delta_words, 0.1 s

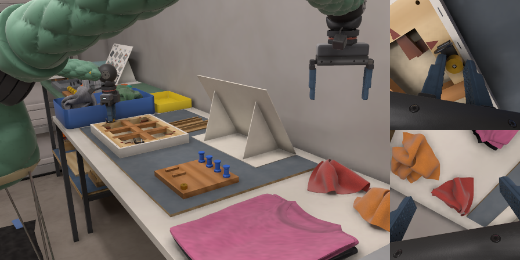R 340 208 901, 0 100 0, -98 0 19, 110. L -407 464 1705, 0 100 0, 21 0 98, 24. Base. Camera 530, -1 30 95, 100 4 0

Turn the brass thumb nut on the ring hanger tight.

R right 0 L near 1 tipaway 0 close 12 B500500500
